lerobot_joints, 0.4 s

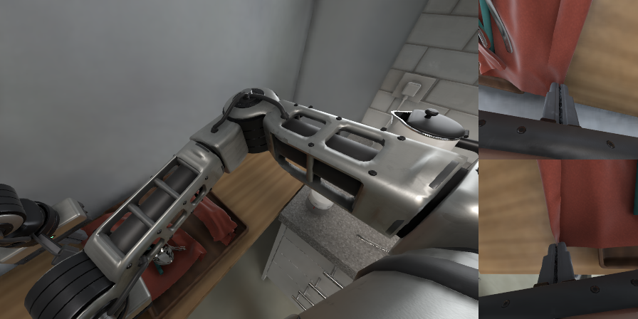R joints 84 -11 -106 109 -109 64 -78, 198 163 30, -2 28 -96, 39 -88 -27, 2. L joints 79 63 -96 125 -121 77 -89, 401 248 40, 28 8 -96, -40 92 -4, 2. Torso joints 483. Base. Head -22 45. Camera 115 -30 449, 66 -27 -71, -37 -93 0
{"right_j1.pos": 83.8, "right_j2.pos": -11.3, "right_j3.pos": -105.5, "right_j4.pos": 108.9, "right_j5.pos": -109.0, "right_j6.pos": 64.1, "right_j7.pos": -78.1, "right_grip.pos": 2, "left_j1.pos": 79.0, "left_j2.pos": 62.6, "left_j3.pos": -96.4, "left_j4.pos": 125.2, "left_j5.pos": -120.9, "left_j6.pos": 77.3, "left_j7.pos": -88.6, "left_grip.pos": 1, "t1.pos": 483.3, "forward.pos": 0.0, "left.pos": 0.0, "turn_left.pos": 0.0, "pan.pos": -22.0, "tilt.pos": 45.0}

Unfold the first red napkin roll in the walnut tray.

{"right_j1.pos": 83.4, "right_j2.pos": -11.2, "right_j3.pos": -105.8, "right_j4.pos": 108.5, "right_j5.pos": -109.0, "right_j6.pos": 63.5, "right_j7.pos": -78.5, "right_grip.pos": 0, "left_j1.pos": 78.1, "left_j2.pos": 64.0, "left_j3.pos": -96.5, "left_j4.pos": 125.6, "left_j5.pos": -121.7, "left_j6.pos": 75.1, "left_j7.pos": -88.8, "left_grip.pos": 0, "t1.pos": 483.3, "forward.pos": 0.1, "left.pos": 0.0, "turn_left.pos": 0.0, "pan.pos": -22.0, "tilt.pos": 45.0}
